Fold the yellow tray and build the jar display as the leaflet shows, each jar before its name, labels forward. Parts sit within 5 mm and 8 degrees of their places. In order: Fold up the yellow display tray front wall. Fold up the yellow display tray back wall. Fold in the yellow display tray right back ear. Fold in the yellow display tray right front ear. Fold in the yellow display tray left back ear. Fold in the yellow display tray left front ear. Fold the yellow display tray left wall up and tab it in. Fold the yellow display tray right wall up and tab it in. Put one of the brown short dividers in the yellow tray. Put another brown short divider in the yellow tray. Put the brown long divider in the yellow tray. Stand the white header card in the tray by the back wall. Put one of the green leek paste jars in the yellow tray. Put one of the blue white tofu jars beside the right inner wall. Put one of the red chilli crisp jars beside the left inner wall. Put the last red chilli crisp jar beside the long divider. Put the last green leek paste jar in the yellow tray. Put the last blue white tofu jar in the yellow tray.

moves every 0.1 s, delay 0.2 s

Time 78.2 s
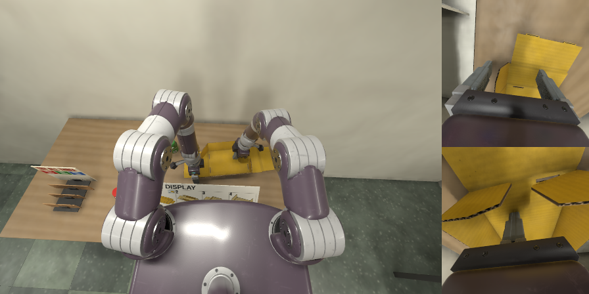C559 R523726365474597498509500400000e543610333 L473719340500600500491500600094e472592334

hold
hold
L501501505
L502502511
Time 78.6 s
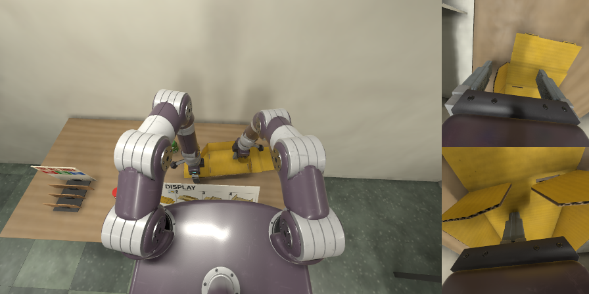C559 R523726365474597498509500400000e543610333 L473720341500600500491500600094e472593335

L502501517
L500500522
L499500522
L499501518
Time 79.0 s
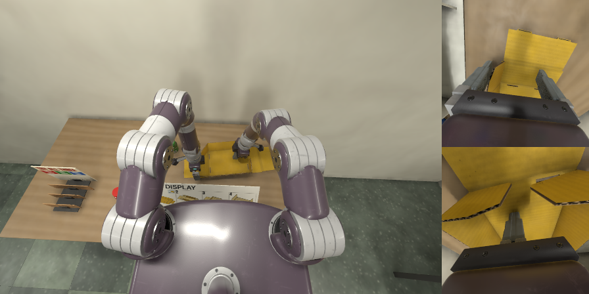C559 R523726365474597498509500400000e543610333 L473720347500600500491500600094e471593337

L501499518
L504499519
L510498516
L519499509
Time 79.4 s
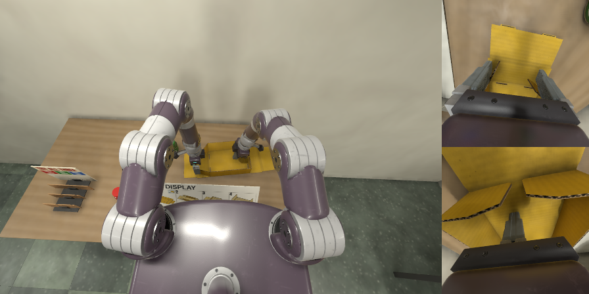C559 R523726365474597498509500400000e543610333 L474720355500600500491500600094e471595338

L523500503
L524500503
L523500503
L522501503
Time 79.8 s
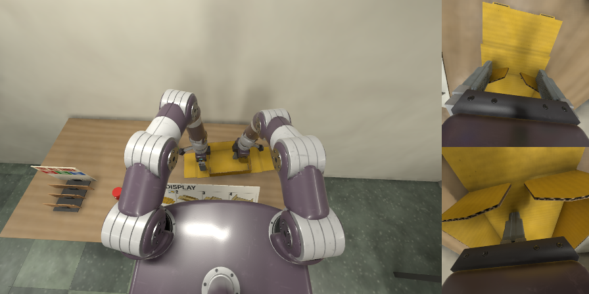C559 R523726365474597498509500400000e543610333 L482719358499600500491500600094e477596337

L521501502
L520500502
L517500502
L512501502
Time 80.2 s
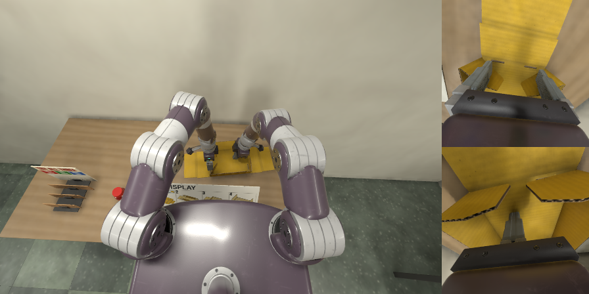C559 R523726365474597498509500400000e543610333 L491720358499600500491500600094e483597335

L507501501
hold
hold
hold
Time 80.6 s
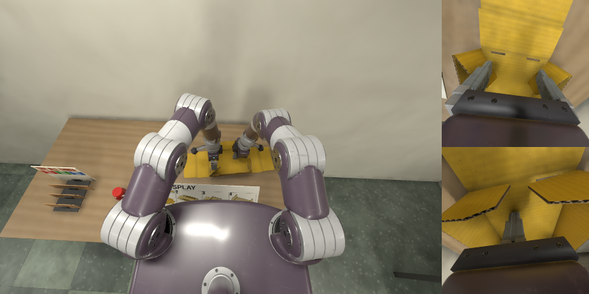C559 R523726365474597498509500400000e542610333 L494720359499600500491500600094e485597335

hold
hold
hold
hold
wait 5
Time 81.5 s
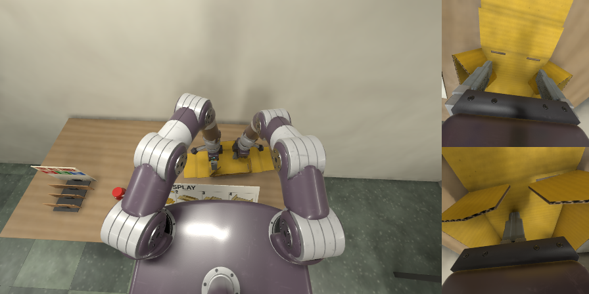C559 R523726365474597498509500400000e542610333 L494720359500600500491500600094e485597335

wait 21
L494499500
L487497499
L481494499
L477491499
L476489498
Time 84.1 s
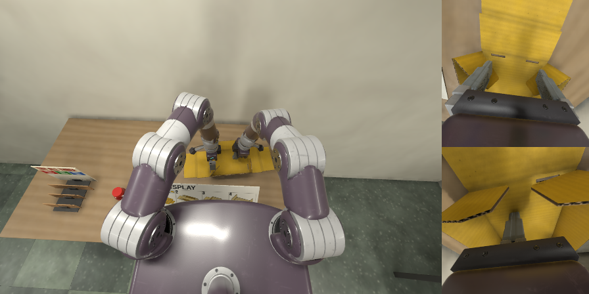C559 R523726365474597498509500400000e542610333 L490719358500600500491500600094e482595336

L476488498500499500500
L477490498500493500500
L478492497499487501500
L482495498499484501500
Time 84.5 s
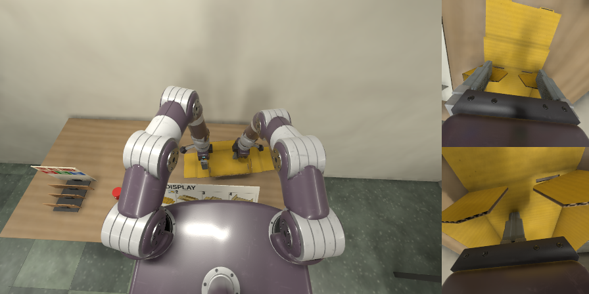C559 R523726365474597498509500400000e543610333 L480714357500600501489499599094e474590336

L487497499500483500500
L490498500500483500500
L491499500500483501500
L491501500500483501500
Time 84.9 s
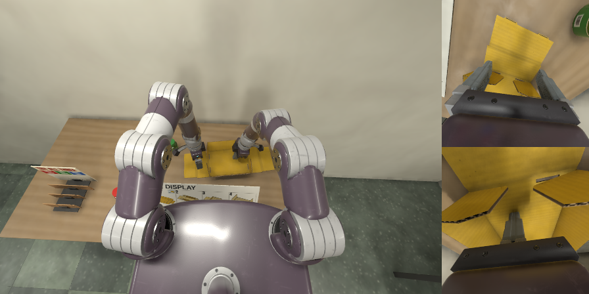C559 R523726365474597498509500400000e543610333 L473712356500600501465500594094e469588336

L492502500500482500500
L494501500500482500500
L495501500500483500500
L495502500500483500500
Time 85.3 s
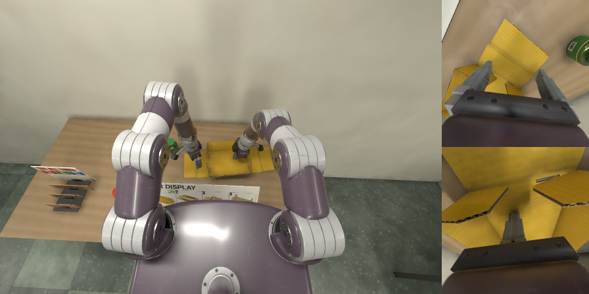C559 R523726365474597498509500400000e543610333 L469712356500600501442499581094e467588337

L495502500499483500500
L497502500499483500500
L498502500500483500500
L498502499500483499500
